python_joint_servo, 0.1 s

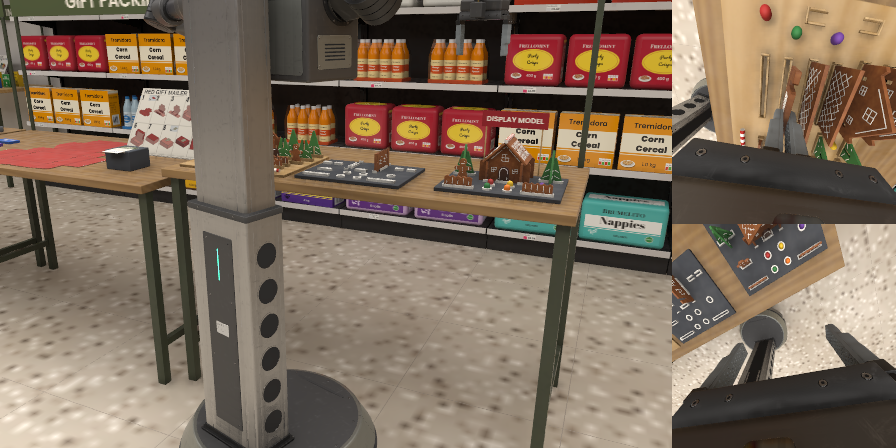R joints -30 140 34 126 -57 29 162, 422 -341 1248, 0 0 -100, 0 -100 0, 110. L joints 89 80 -114 110 -66 -9 37, 352 535 972, 0 0 -100, 99 17 0, 5. Torso joints 885. Base. Camera -990 -1055 1285, 73 61 -31, 64 -76 0
right.servo_j([-0.521, 2.451, 0.587, 2.191, -0.996, 0.502, 2.829])
right.gripper.move(0.110)
left.servo_j([1.550, 1.401, -1.997, 1.913, -1.146, -0.152, 0.647])
left.gripper.move(0.005)
torso.move(0.885)
base.move(0.000, 0.000, 0.000)

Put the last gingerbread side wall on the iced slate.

right.servo_j([-0.524, 2.452, 0.586, 2.187, -0.996, 0.502, 2.826])
left.servo_j([1.627, 1.380, -1.935, 1.998, -1.281, -0.119, 0.608])
left.gripper.move(0.000)
